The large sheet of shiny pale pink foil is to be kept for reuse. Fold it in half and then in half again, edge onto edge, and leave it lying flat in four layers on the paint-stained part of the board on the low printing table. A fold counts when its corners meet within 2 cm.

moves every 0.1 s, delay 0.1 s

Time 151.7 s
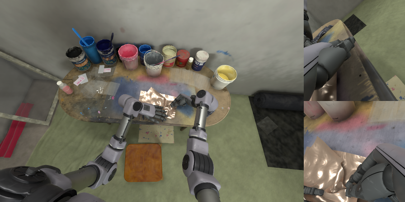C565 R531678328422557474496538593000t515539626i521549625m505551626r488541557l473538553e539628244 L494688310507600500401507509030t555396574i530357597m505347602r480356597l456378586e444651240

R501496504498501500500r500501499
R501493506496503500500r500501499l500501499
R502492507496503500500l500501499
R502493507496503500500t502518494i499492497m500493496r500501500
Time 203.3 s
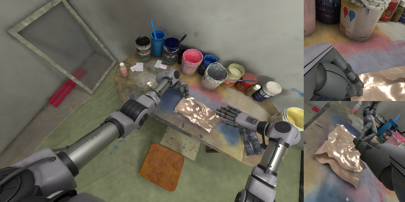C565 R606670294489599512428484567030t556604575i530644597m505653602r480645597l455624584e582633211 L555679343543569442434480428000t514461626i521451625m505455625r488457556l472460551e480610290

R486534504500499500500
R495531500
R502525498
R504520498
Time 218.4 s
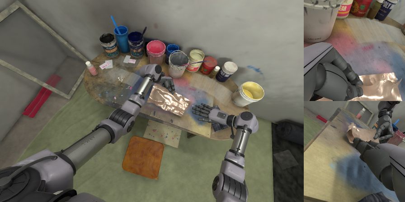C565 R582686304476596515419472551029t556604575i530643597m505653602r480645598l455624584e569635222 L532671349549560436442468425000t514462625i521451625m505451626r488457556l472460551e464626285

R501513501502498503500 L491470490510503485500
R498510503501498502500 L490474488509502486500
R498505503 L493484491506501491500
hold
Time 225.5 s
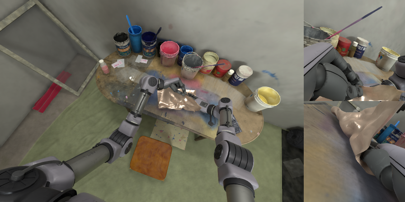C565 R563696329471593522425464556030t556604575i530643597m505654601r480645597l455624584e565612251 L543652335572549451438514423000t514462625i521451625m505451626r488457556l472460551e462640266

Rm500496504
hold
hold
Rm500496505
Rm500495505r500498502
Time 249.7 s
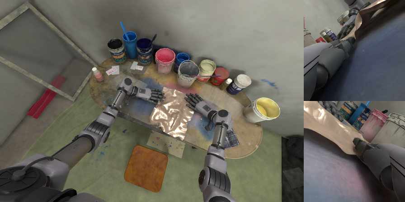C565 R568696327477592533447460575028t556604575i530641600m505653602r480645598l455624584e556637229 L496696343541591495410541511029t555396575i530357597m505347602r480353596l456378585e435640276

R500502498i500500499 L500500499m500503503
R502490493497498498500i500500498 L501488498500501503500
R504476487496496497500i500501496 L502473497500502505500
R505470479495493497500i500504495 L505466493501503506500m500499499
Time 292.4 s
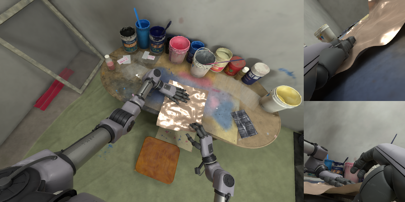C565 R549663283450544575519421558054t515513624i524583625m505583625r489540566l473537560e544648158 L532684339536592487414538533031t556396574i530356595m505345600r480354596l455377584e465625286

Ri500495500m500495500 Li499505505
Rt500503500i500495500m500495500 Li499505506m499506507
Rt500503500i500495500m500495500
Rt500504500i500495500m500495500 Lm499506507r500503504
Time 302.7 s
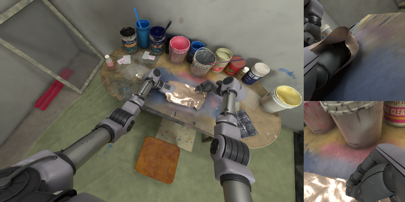C565 R569666349427568504530527591000t516540625i521551626m505549627r488543556l472540551e560608255 L532684340536592487414539532030t555396574i530357597m505346602r480355597l455377584e465625286

Lm499508508
R500504498 Lm499508508r500501500
Lm499508508
R500505498 Li499503503m499508508r500500499
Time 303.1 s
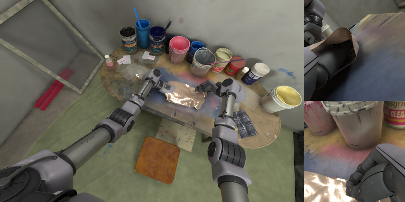C565 R569666349427569506530524592000t516540625i521551626m505548626r488543556l472540551e559612253 L532684340537592487414539532029t556396574i530357597m505347602r480355598l455377584e465625286

Lm499508508r501501500
Lm499508508r501501499
Lm499508508r501501499
Lm499507508r501501499
L496503499500500503500m499507508r500501498
L492496502m499507508r500500497
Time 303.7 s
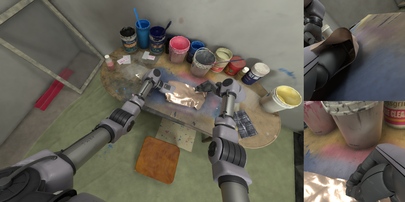C565 R569666349427568506530524592000t515540625i521551626m505547626r488543556l472540551e560612253 L532684340537592487414539532029t555396574i530357597m505347602r480356598l455377584e465625286

L484493506500500502500m499507507r500498494
L475495510500499500500i500500501m499506505r500498497
L470498511i500498498m499502502r500498500
L469500511500499500500t503501499i500498497m499500499r500499500
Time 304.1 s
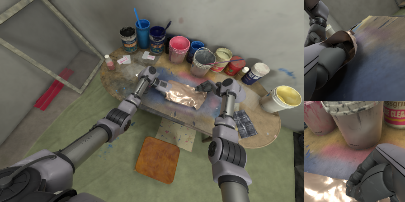C565 R569666349427568506530524592000t516540625i521551626m505547626r488543556l472540551e560612253 L525681343537592487413539531025t555396574i530359599m505353608r480354594l455377584e461626287

L469500510499498500500i500498498m499498498r500501503
L469500510499497500500m500496495
L468500509500497500500t501500500m500495495
L469500508500498499500t498499501i500500499m500496496
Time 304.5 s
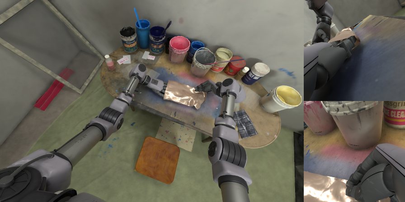C565 R569666349427568506530524592000t515540625i521551626m505548626r488543556l472540551e560612253 L512681348537592488412539528029t558397574i530356597m505350605r480355597l455377584e452628289

L469500507500498500500i500501500
L469499508500497500500
L469498507500496501500
L469498507500496501500t501500500
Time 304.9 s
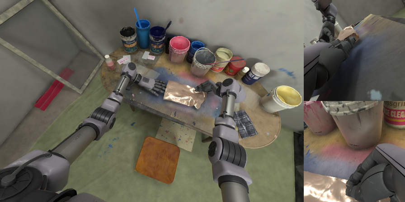C565 R569666349427568506530524592000t516540625i521551626m505548626r488543556l472540551e560612253 L499681351538592490411539525029t556396575i530357597m505347602r480355597l455377584e443630289

L470496506500496501500
L471493505500496501500
L477485502501496502500t499500500
L485477499501496503500t498499500
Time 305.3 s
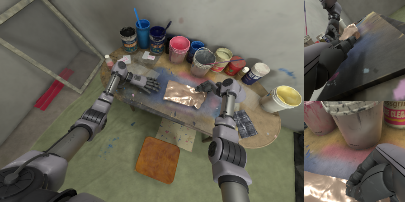C565 R569666349427568506530524592000t516540625i521551626m505548626r488543556l472540551e560612253 L486678354536593492409537519030t557397574i530357597m505347602r480355597l455377584e433631288

L491472496500496503500
L494473496500496503500t499500500
L495479497500497502500
hold
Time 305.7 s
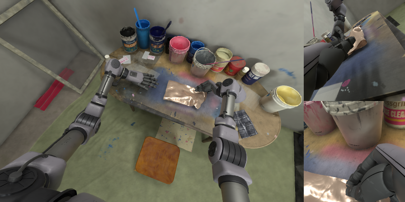C565 R569666349427568506530524592000t516540625i521551626m505548626r488543556l472540551e560611253 L482667354532594495407533514029t555396574i530357597m505347602r480355597l455377584e425633285

hold
Lt500499500
hold
L500500499
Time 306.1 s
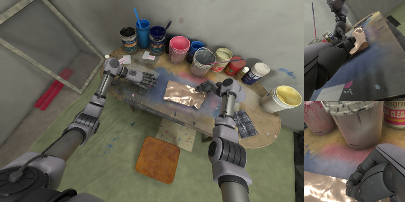C565 R569666349427568506530524592000t516540625i521551626m505548626r488543556l472540551e560612253 L482665353532595495406533514029t556396574i530357597m505347602r480355597l455377584e424634285

L502500499
L513501500
L525501501500501500500
L533501500500501501500
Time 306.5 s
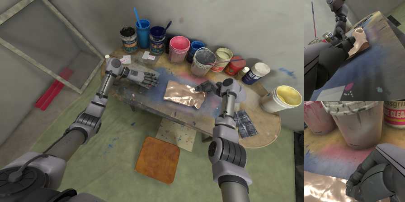C565 R569666349427569506530524592000t516540625i521551626m505548626r488543556l472540551e560611253 L486666354532595495407533514029t556396574i530357597m505347602r480355597l455377584e426634285

L533501500500501501500
L532501500
L532501501501501501500
L533501500501502501500
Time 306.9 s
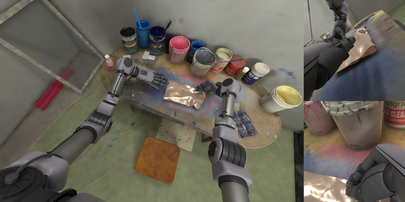C565 R569666349427568506530524592000t516540625i521551626m505548626r488543556l472540551e560612253 L499666354531595494406532515029t556396574i530357597m505347602r480355597l455377584e439633286

L533503499
L531507497
R499505497 L529510494500500501500
L529513493
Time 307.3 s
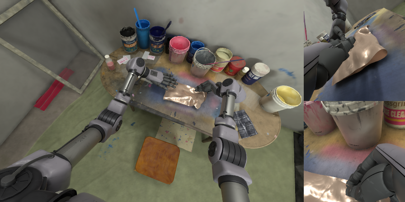C565 R569666349427568506530524592000t516540625i521551626m505548626r488543556l472540551e560612253 L513668353530595494406531517029t556396574i530357597m505347602r480355597l455377584e451630287

L527515493501500501500
L520521493501500501500
L510526492501500502500
L497525490
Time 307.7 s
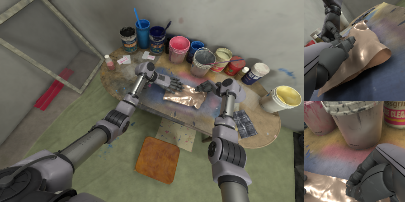C565 R569666349427569506530524592000t516540625i521551626m505548626r488543556l472540551e559612253 L523676351529596495406529517029t556396574i530357597m505347602r480355597l455377584e459628286

L486521488
L477513485
L471506483500500501500i500500501
L468504481r500501501
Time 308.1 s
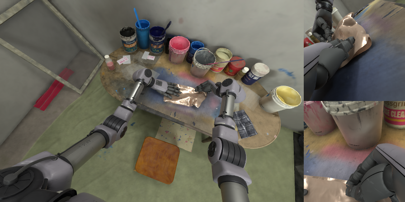C565 R569666349427568506530524592000t516540625i521551626m505547626r488543556l472540551e559612253 L517682346528596496406529517031t555396574i530356595m505344599r480354596l455377584e456633281

L468504482i500502503m500503504
L470504483m500504505r500502502
L474503485t503501500
L483503489t501501500i499504504m500505506r500502502
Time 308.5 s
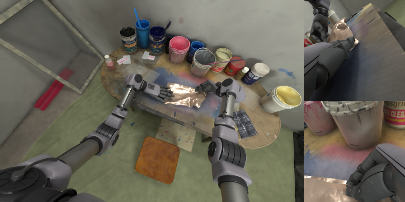C565 R569666349427569506530524592000t516540625i521551626m505547626r488543556l472540551e559612253 L506682340528596496406529516031t555396574i531355595m505344599r480354596l455377584e446640274

Li499504504m500506506r500502502
Lt499500500i499504505m500506506r500503503
R500505497 Lm500506506
Li499504505m500506507
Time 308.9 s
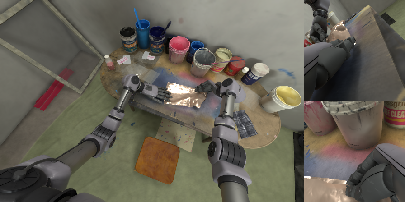C565 R569666349427569506530524592000t516540625i521551626m505547626r488543556l472540551e559612253 L503682339529596496406529516031t555396574i530356596m505345600r480355597l455377584e442642272

hold
Lm500506507
Rm500490494 Li499504504
R500503497t501513494i500494497m500497496r500499502l500499502 L496504498500501505500m500506507
R500500497t500497498i501508500m500511499r500499505l501498505 L495504498501501508500
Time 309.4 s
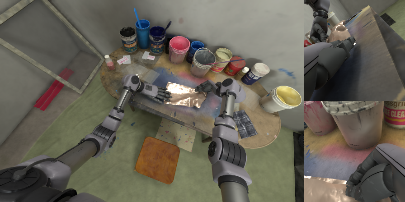C565 R569666349427568506530524592000t516540625i521551626m505547626r488543556l472540551e559612253 L503682339529596495406530517030t555396574i530356597m505346601r480356597l455377584e442642272

R500499497t499486500i501516501m500519500r500498509l501497506 Lm500507508
R501497498t499483500i502517500m500519500r500498508l501498506 Li499505505m500508509r500502503
R500497499t499486501i501513499m500515501r500499505l500500505 Lm500509510
R499497499t500494500i501505499m500510500r500500502 L497506497500500504500i499505506m500509510r500502503
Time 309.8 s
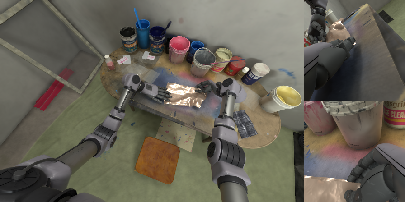C565 R569666349427569506530525592019t515530624i522565626m505563625r489540564l473537557e559613253 L503681339526597496405526517031t555396574i530356596m505345600r480355597l455377584e443642272

R500495498t500499500r500500501 Lm500510510
R503492498m500501500
R508485498m500498500 Lm500510510
R513477497 Lm500510510
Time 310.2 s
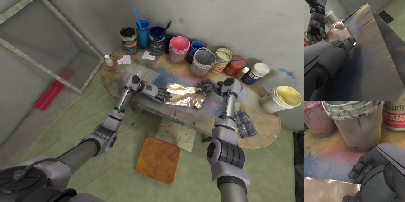C565 R570663349427569506530525592032t515524624i523570625m505572625r489540566l473538560e559613252 L503681339526597496405526517030t555396574i530357597m505345600r480355598l455377584e443642272

R519473490501500497500 Lr500502502
R522474481503499495500 Li499505505m500510511
R522480470504498491500 Lm500511511
R520487462506498488500
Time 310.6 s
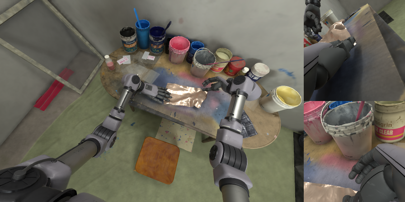C565 R578653345430571507531521593031t515524624i523570625m505570625r489540566l473538560e562616249 L503681339526596496405526517030t555396574i530357597m505346601r480356598l455377584e443642271

R516495462506496488500
R511500467506492489500 Lm500511511r500501501
R507501478506488491500
R503502486506486493500 L497507498i499504504
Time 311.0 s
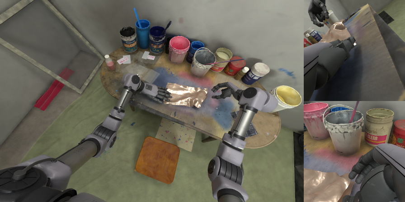C565 R586649331444582510528507596031t515524624i523570625m505570625r489540566l473538560e563628237 L503681339526596496405527517029t555396574i530357597m505346601r480356598l455377584e442642272

R502503490506484494500
R501503489507484493500
R502503488507484493500 Li499503504m500512512r500501500
R501504488506484494500
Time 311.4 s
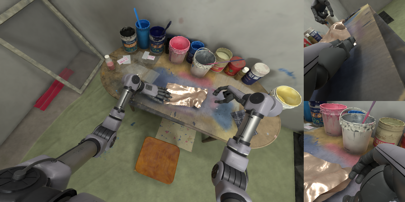C565 R587650326451587507507496600031t515524624i523570625m505570625r489540566l473538560e567630233 L503681339526596496405527517030t555396574i530357597m505346601r480356598l455377584e442642272

R502504488506484494500
R502504487506484493500 Lr500500501
R501504486506485493500
R501504486507485493500 Lm500513513r500499500
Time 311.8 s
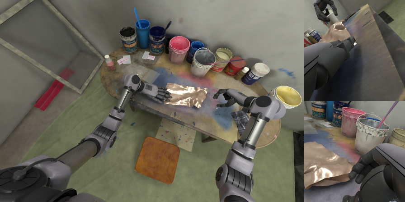C565 R588652321459591505483487598031t515524624i523570625m505570625r489540566l473538560e570630231 L503681339526596496405527517030t555396574i530357597m505346601r480356598l455377584e442642272

R501504486507484493500 Li499504503
R502504486506484494500
R502504486506484493500
R502504486506485493500 Li499503503m500514514
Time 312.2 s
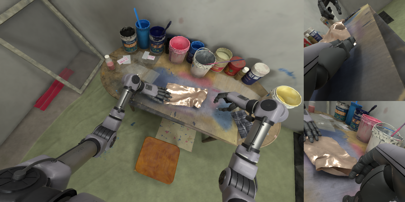C565 R590653316467594506460481589031t515524624i523570625m505570625r489540566l473538560e573630228 L503681339526596496405527517030t555396574i530357597m505346601r480355598l455377584e443642272

R501504487506485494500 Li499503504
R502504486506484494500
R502505486506484493500 Li499502504
R502504486506485493500 Lm500515514
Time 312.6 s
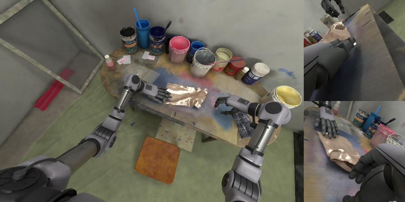C565 R591655311476597508438478575031t515524624i523570625m505570625r489540566l473538560e575630226 L503681339526596496405527517030t555396574i530357597m505346601r480355598l455377584e442642272

R501504488505487494500
R501503489504489495500 Li500501501
R500502493503493497500 Lm500515514
R500501497501497499500
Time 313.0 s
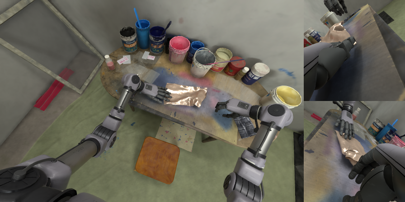C565 R592656306483598512423479560031t515524624i523570625m505570625r489540566l473538560e576631224 L503681339526596496405527517030t555396574i530357598m505346601r480355598l455377584e442642272

Lm500515514
Li500501500
R499501498 Li500501499
Li500501499
Rt515507500i501511501m500505502r500500501 Li500501499
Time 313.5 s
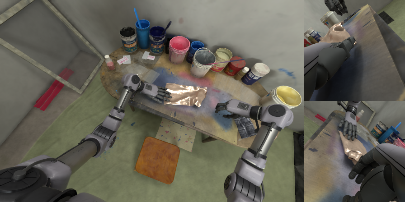C565 R592656306483598512421479558031t515524624i523570625m505570625r489540566l473538560e576630224 L503681339527596496405527517029t555396574i530357598m505346602r480355598l455377584e442642272

Rt539524493i503535497m500526505r500499516l500499506 Li500500498
Rt550544478i506560482m500558496r499525548l499508528 Li500499496m500516514
Rt537558462i506558474m500571479r494577547l492544543 Li500498495
Rt503560456i504538476m500552477r492598519l484580522 Li500496492
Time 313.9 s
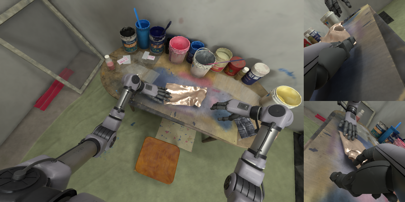C565 R592656306483598512421479558045t562553613i527616618m505611628r489547600l473539578e576631223 L503681339526596496405527517030t555396574i530357597m505346601r480355598l455377584e442642272

Rt488540470i502515487m500528480r493577488l485572501 Li500499498m500516515
Rt485519486i501506493m500511490 Li500502503
Rt492505497r499510491 Li500502504m500517516
Rt497502499r499506494l499506493 Li500502504
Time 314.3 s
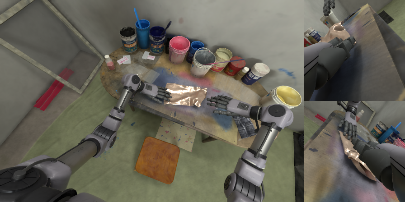C565 R592656306483598512421479558029t557603575i530642598m505653603r481639603l457617591e576631224 L502681339526596496405526517030t555396574i530356595m505346600r480355598l455377584e442642272

hold
Rm500500499r500503497l499504496 Li500500501m500518517
Rr500502498
Rt501500500r500501499
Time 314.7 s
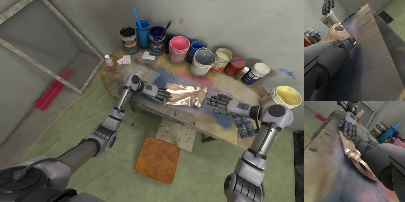C565 R592656306483598512421479558029t556604574i530643597m505653602r480644598l456622585e576631224 L503681339526596496405527517030t555396574i530356597m505346601r480355598l455377584e442642272

hold
Lm500518517
R499501500m500500501
R493505506500497500500t498501500 Lm500519517
R486510512500494499500t499500500 L498507497500501506500
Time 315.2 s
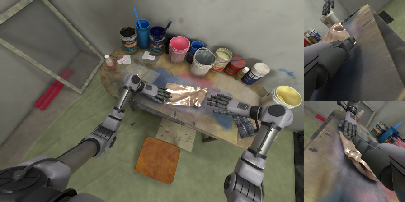C565 R592657306483598512421479558030t557604574i530643597m505654601r480644597l456622585e576630224 L502681339526596496405527517030t555396574i530356597m505346601r480355598l455377584e442642272

R482513516499491499500t501500500
R482513517499491499500t501500500m500500499
R487518511499494499500t499500500 L498508497500500506500
R492523505500497499500m500500499 Lm500519517
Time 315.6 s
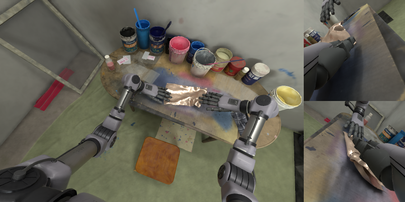C565 R585662313483598510415480548030t557603574i530643597m505653602r480644597l456622585e571627233 L503681339526597496405526518030t555396574i530356597m505346601r480355598l455377584e443642272

R500527499500499500500t497501500
R506527497t494502500 Lm500520517
R511526495t498501500
R512524494t502499500m500499501 Li500501501m500520517
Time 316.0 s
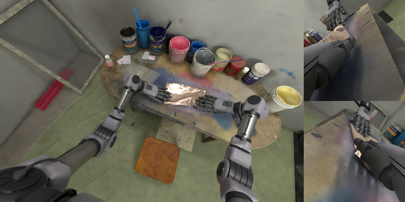C565 R585673313482598509414480547029t553605574i530643597m505654600r480644597l456622585e570626235 L503681339526597497405526517030t555396574i530356596m505346602r480355598l455377584e443642272

R515523494t503499500m500498503 L497509497
R518521494i500499502m500498503
R522514493m500496505 Lm500520518
R522508492i499494508m500494508r500499502
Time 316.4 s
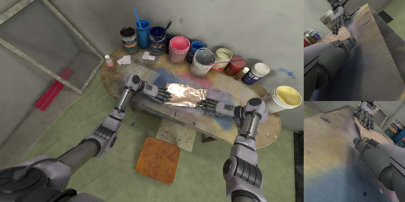C565 R591681312481598510414479546034t555604574i531648590m505658596r480647595l456622585e574621237 L503681339526597497405526518030t555396574i530357597m505346601r480355598l455377584e443642271

R516505493i499493509m500493509r500497504
Ri499494508m500492510r501496505 Lm500521519
Ri499493508m500491511r501495506 Lm500522519
Rm500490511
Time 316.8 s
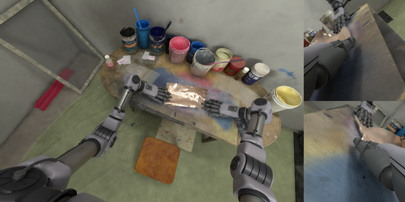C565 R596681311481598511414478546032t555604574i531646594m505658597r480646595l456622585e578615240 L502681339526597497405526518030t555396574i530356597m505346601r480355598l455377584e443642271

R502505496i499495506m500490512
R502506495i499493507m500489512r500496504
Rm500489512 Lm500522519
Ri499493507m500488512r500497504
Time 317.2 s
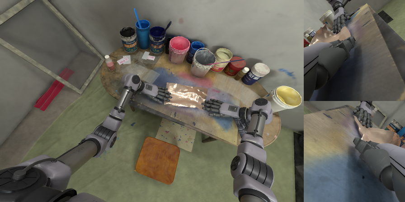C565 R596681311480597511414477546031t555604574i530644596m505656599r480645598l456622585e578615240 L503681339526597497405526518030t555396574i530357597m505346601r480355598l455377584e443642271

Rm500488512 Lm500523520
Rm500487512 Li500501501
Ri499494507m500487513
Rm500487513r500499501
Li500501500m500523520
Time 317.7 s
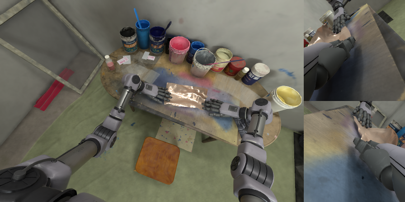C565 R596680311480597512414477546030t555604574i530643597m505655600r480644599l456622585e579615240 L503681339526597497405526518030t555396574i530357597m505346601r480355598l455377584e443642271

Rm500486514
Ri499494506 Lm500524520
hold
Rm500485515 Li500500501
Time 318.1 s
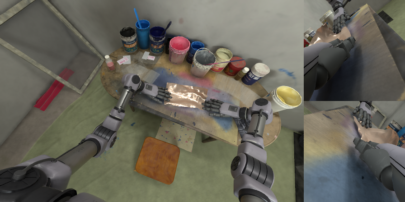C565 R596680311480597512414477546030t555604574i530643597m505655600r480644599l456622585e579615240 L503681339526597497405526518029t555396574i530358597m505346602r480355598l455377584e443642271

hold
Li500499500
Rm500484515 Lm500524519
R501503495r500499500
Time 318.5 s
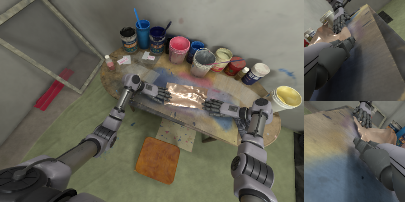C565 R596680311480597512414477546030t555604574i530643597m505655600r480644599l456622585e579615240 L503681339526596497405526518030t555396574i530357597m505346602r480355598l455377584e443642271

R501492494m500484516
R498480493r500500499
R490473492i500500499r500502498
R480472492i501504495m500497502
